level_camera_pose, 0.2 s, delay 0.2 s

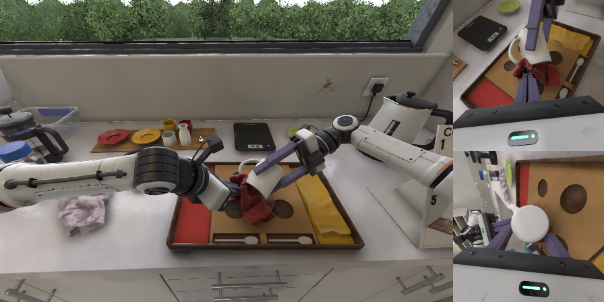R 108 379 337, -83 47 -29, 50 86 -7, 76. L 26 388 310, 52 74 44, 66 -1 -76, 2. Base. Head -3 39. Camera 465, 0 63 78, 100 0 0
R527595334417547471550586493076 L506597327552574544566499424002 B500500500 E500500

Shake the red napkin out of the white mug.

R527595335416546471553579470067 L506597330553573543564499423000
